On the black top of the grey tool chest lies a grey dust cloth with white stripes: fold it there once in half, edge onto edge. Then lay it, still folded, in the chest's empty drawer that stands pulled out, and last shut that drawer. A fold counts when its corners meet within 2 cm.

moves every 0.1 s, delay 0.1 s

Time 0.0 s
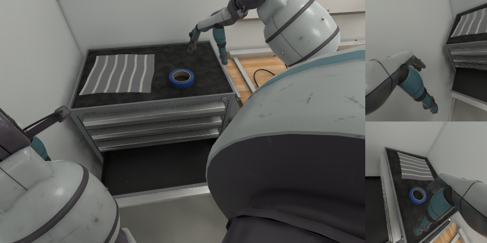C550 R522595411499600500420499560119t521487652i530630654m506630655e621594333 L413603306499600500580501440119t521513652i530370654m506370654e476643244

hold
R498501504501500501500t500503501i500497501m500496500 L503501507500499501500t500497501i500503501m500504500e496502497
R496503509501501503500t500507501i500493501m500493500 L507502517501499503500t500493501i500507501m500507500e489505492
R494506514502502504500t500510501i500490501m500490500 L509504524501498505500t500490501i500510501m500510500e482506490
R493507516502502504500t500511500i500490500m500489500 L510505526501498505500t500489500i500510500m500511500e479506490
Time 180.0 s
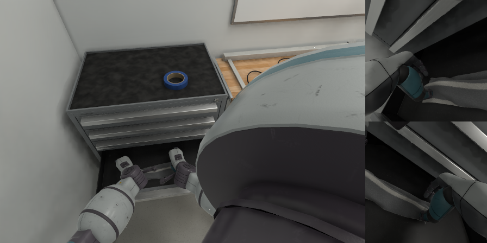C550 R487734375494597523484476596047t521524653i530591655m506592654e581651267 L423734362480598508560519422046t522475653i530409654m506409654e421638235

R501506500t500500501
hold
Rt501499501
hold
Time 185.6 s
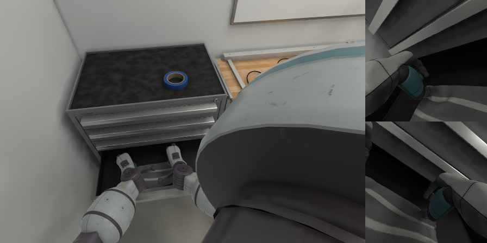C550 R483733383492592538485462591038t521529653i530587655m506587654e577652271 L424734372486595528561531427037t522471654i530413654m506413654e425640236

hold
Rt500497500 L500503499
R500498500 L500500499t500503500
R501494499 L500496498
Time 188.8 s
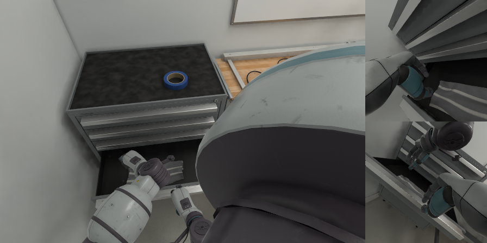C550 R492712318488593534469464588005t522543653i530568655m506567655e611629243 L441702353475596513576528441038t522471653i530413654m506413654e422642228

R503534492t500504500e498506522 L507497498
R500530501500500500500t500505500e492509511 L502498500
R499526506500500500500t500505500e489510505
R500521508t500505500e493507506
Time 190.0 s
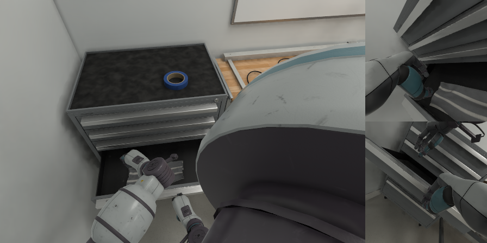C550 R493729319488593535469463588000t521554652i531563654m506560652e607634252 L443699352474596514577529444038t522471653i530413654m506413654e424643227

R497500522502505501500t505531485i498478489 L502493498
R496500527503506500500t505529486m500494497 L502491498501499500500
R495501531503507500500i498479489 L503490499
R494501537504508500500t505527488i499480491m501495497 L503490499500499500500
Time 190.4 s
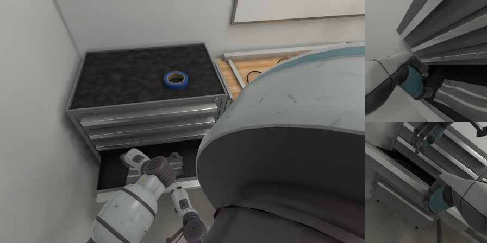C550 R491729328490591540476459588000t520553652i529564654m506559652e603637252 L444695351473595515578530445038t522471653i530413654m506413654e424643227

R494501541504509500500t504524490i499482492m501497498e477516510 L502491499500499501500
R493501544504510500500t504524489e474517512 L501494499500499501500
R492500547505510500500t504525489m500496497e470518513 L501496500
R492500548505511499500i503481491e469518517 L501499500500499500500
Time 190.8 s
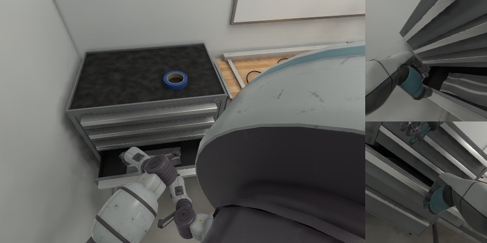C550 R488729346495588546488453588000t519552652i525564654m506559652e593644256 L444692351472595515578531446038t522471653i530413654m506413654e424643227

R492500548505511499500t506527488i504480491e469517524
R492501546505511499500e468516523
R493500544504510500500t506530486i503477490m501494497e469514520
R494500539502506500500 L500500500
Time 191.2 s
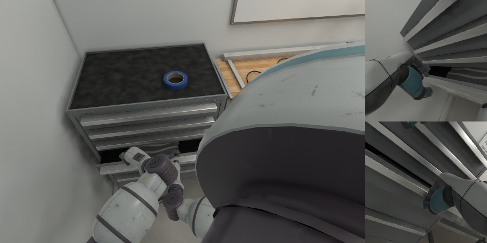C550 R486729365504585553502447585000t519552652i525564654m506559652e580651264 L444692351472595515579531447038t522471653i530413654m506413654e424643228

R495500533501503499500t506529486i503478490
R496500526t504524489i499482491m500496497
R497500520500500500500t504524489
R498500515t505527488i501480491m500495497
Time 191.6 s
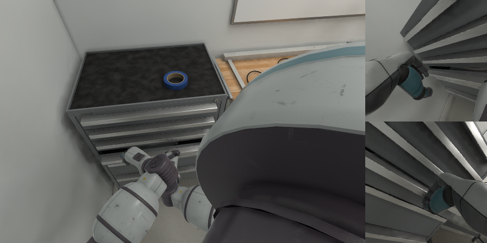C550 R484729378507584554505446584000t519553652i526565654m506559652e572654271 L445692351472595515579531447038t522471653i530413654m506413654e424643227

R498500512t507533483i503475488m501493496
R498500509t507533484
R499500507t506530485i503477489m501494496
R500500504t506531484i499476488m501493496
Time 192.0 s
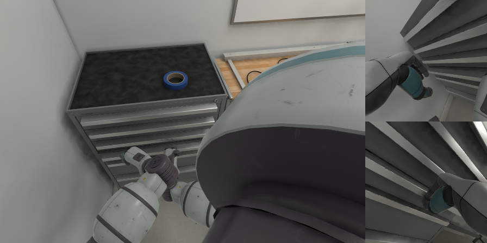C550 R483729382507584554505445584000t520554652i530564654m506559652e571654274 L445692351472595515579531447038t522471653i530413654m506413654e424643227

Rt505530485
Rt506532484i499475488
hold
Rt506531485i499476488
Rt505529486i498477489m501493496
hold
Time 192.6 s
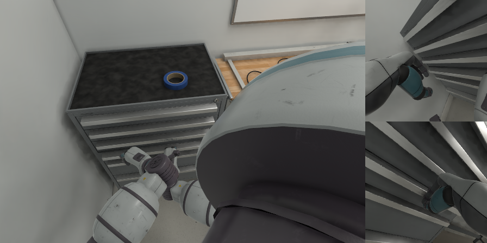C550 R484729383507584554505446584000t520554652i530564655m506560652e571654275 L445692351472595515579531447038t522471653i530413654m506413654e424643227

hold
Rt505531484i498476488
hold
Rt505532484
R499500502
R499500505
R499500506t505531484
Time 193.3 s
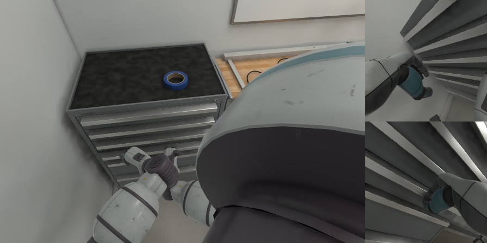C550 R484729383507584554505446584000t521554652i530564655m507560652e571654275 L445692351472595515579531447038t522471653i530413654m506413654e424643227

R499500506
R499500504
R499500503
R500500503
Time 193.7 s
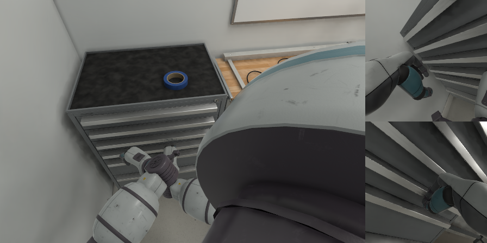C550 R483729385507584554505446584000t521554652i530564655m507560652e570655276 L445692351472595515579531447038t522471653i530413654m506413654e424643227

hold
hold
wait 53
R502500496499499500500
R505500488499498500500
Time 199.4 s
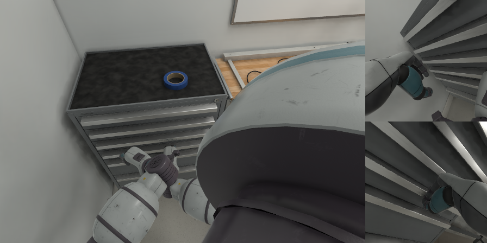C550 R483729385507584554505445584000t521554652i530564655m507559652e570655276 L445692351472595515579531447038t522471653i530413654m506413654e424643228

R508500478498497500500
R510500471498496500500e523492487
R511499465498495500500t504518491i499487493m500501498e526490485
R513499463497495500500t501493500i500510501m499514502e527489483
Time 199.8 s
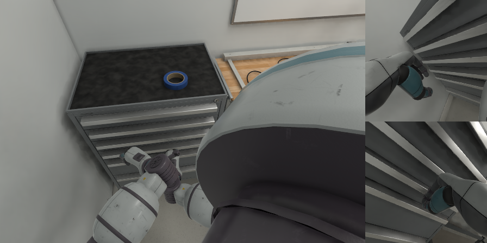C550 R486729377505585553502447585000t521554652i530564655m507560652e576653272 L445692351472595515579531447038t522471653i530413654m506413654e424643227

R513501463497496500500t500475502i500518501m499520502e525489482
R512501467498496500500t500474503i501520500m499524503
R509500473499497500500t500481502i500515500
R507500480499497500500
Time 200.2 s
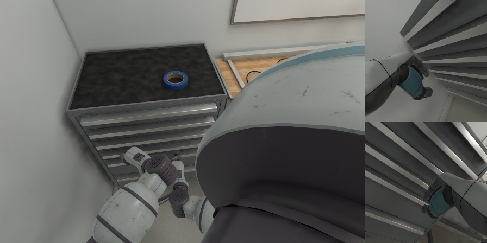C550 R491729362501587550496450586023t521536653i530580655m506579654e586648265 L444692351472595515579531447038t522471653i530413654m506413654e424643228

R504500489i500503500
hold
hold
hold
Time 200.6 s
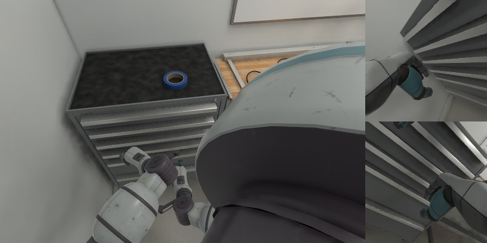C550 R493729356500587549494451587038t521529653i530587655m506587655e590646262 L444692351472595515579531447038t522471653i530413654m506413654e424643228

hold
hold
hold
hold
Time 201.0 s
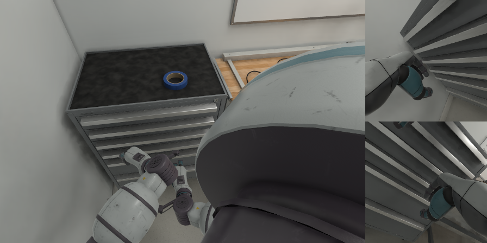C550 R493729356500587549494451587038t521529653i530587655m506587655e590646262 L444692351472595515579531447038t522471653i530413654m506413654e424643228

hold
hold
